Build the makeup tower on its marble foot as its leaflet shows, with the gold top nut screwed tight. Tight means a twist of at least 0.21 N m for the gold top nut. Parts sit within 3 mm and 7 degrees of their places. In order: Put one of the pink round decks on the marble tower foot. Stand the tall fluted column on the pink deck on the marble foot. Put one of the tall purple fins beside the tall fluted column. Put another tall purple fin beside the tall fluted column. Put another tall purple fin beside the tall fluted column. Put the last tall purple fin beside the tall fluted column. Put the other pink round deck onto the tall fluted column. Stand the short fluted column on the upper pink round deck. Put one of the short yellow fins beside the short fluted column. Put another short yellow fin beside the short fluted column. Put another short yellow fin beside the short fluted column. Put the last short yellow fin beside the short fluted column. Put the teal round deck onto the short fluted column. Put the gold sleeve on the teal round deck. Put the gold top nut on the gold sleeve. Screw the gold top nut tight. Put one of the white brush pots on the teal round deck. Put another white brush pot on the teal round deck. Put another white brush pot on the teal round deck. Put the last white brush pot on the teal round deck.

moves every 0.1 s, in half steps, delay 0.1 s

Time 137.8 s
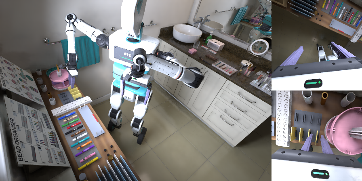C543 R388730492484598487439500579026e390618561 L514656400500600500408500538128e585614403

R500512500
R500506500
hold
hold
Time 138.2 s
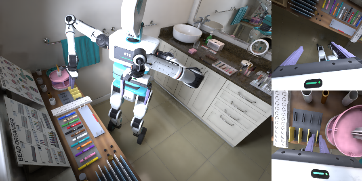C543 R388732492484598487439500579020e388620559 L514656400500600500408500538128e585614403

hold
R500500500500500500480
hold
hold
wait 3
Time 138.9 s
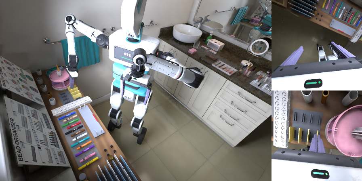C543 R388732492484598487439500579002e388620559 L514656400500600500408500538128e585614403

R502490501
R502474501
R497448503
R492416506
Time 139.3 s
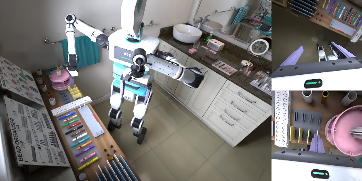C543 R388730492483598487439500579002e389619560 L514656400500600500408500538128e585614403

R485394519e560438550
R475386534e580434560
R462388549e593440561
R450394560e594458556
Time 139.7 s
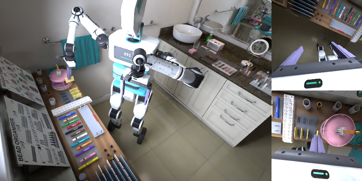C543 R384708497483598487439500579002e402605571 L514656400500600500408500538128e585613403

R444414568e583480547
R440442573e562496538
R449482562
R470524537
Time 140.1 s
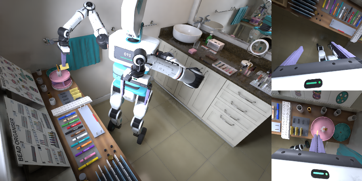C543 R373689511484598487439500579002e420600582 L515656400500600500408500538128e585614403

R486540517
R495530506
R499518502
R500510500
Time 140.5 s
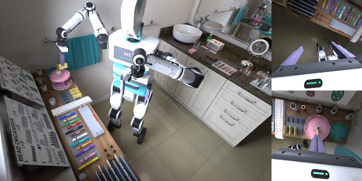C543 R369695517484598487439500579002e420601582 L514656400500600500408500538128e585614403

R502506501
hold
hold
hold
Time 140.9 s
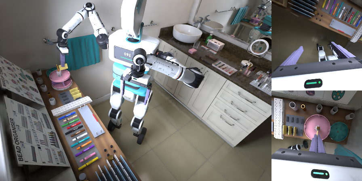C543 R369696517484598488439500579002e420601582 L514656400500600500408500538128e585614403

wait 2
R500500500500502500500
R502502501500504500500
R502506501
R500510500
R500512500
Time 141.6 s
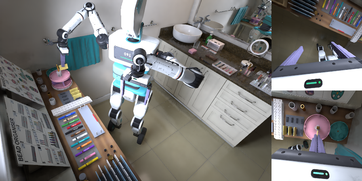C543 R369697517483598488441500581002e420601582 L514656400500600500408500538128e585614403

R500512500
R500510500
R500510500
R498512499
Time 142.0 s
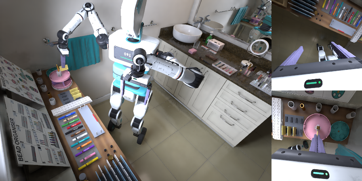C543 R369699517483598488441500580002e418601581 L514656400500600500408500538128e585614403

R498512499
R500510500
R500510500
R500510500
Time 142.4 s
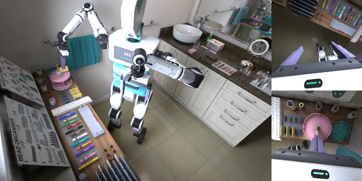C543 R369702517483598488441500580002e417602581 L514656400500600500408500538128e585614403

R498512499
R500512500
R500512500
R500510500
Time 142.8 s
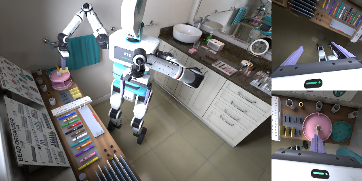C543 R369704517483598488441500580002e416602580 L514656400500600500408500538128e585614403

R500510500
R500510500
R500512500
R500512500
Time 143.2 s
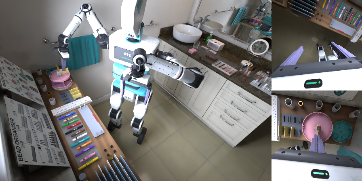C543 R369707517483598488441500580002e414603580 L514656400500600500408500538128e585614403

R500510500
R500510500
R500508500
hold
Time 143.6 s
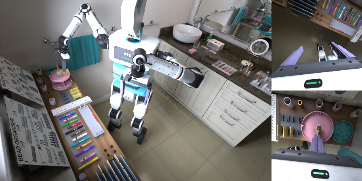C543 R369709517483598488441500580002e413603579 L514656400500600500408500538128e585614403

hold
R502500501500500500518
hold
R500500500
hold
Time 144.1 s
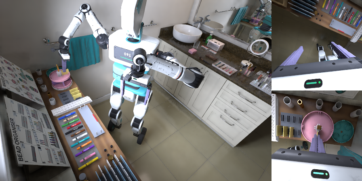C543 R369710517483598488441500580002e413603579 L514656400500600500408500538128e585614403

hold
hold
R500496500
R500482500
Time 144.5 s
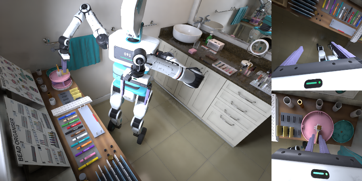C543 R369710517483598488441500580020e413603579 L514656400500600500408500538128e585614403

R504464498
R522448492e530490514
R542452480
R559486453
